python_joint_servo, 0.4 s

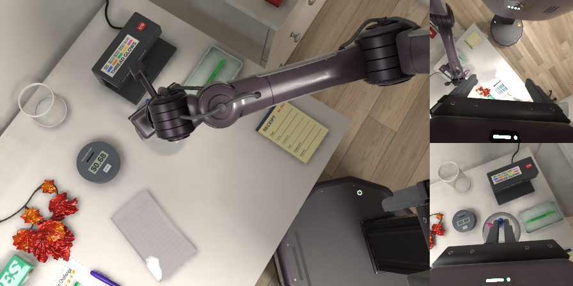R joints 7 26 -8 85 2 -78 -112, 529 -420 931, 22 -42 -88, -88 -47 0, 11. L joints 164 6 -107 105 -53 68 -159, 302 -61 1415, 0 0 -100, 0 100 0, 110. Torso joints 910. Camera 459 -120 1774, -5 -23 -97, -98 21 0
right.servo_j([0.119, 0.449, -0.148, 1.480, 0.041, -1.365, -1.949])
right.gripper.move(0.011)
left.servo_j([2.863, 0.109, -1.874, 1.827, -0.920, 1.191, -2.770])
left.gripper.move(0.110)
torso.move(0.910)

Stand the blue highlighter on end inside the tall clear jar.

right.servo_j([0.140, 0.425, -0.210, 1.323, 0.096, -1.227, -1.950])
right.gripper.move(0.000)
